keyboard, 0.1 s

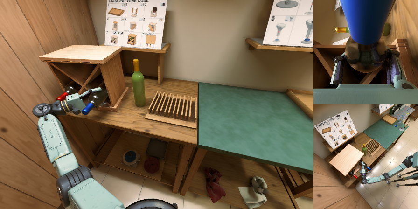R -312 376 542, 83 0 55, 0 100 0, 72. Base. Camera 508, 0 63 78, 100 0 0

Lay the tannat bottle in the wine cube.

> z22
